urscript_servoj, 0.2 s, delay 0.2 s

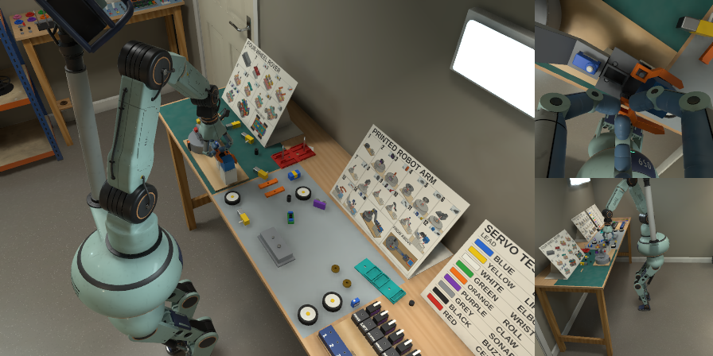R joints -35 12 122 -12 36 134, 331 223 975, 8 0 -100, 0 -100 0, 14, tips 0 -13 131, 14 7 132, -15 7 132. Torso joints 278. Base. Camera -79 -915 2008, 34 63 -70, 88 -48 -1
servoj([-0.6084, 0.2072, 2.1315, -0.2048, 0.6341, 2.3315])
rq_move(230)
set_thumb([0.000, -0.013, 0.131])
set_index([0.014, 0.007, 0.132])
set_middle([-0.015, 0.007, 0.132])
set_torso([0.278])
set_base([0.000, 0.000, 0.0000])

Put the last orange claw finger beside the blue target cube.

servoj([-0.6053, 0.2122, 2.1320, -0.2053, 0.6281, 2.3375])
rq_move(255)
set_thumb([0.000, -0.012, 0.130])
set_index([0.001, 0.005, 0.124])
set_middle([-0.002, 0.004, 0.124])
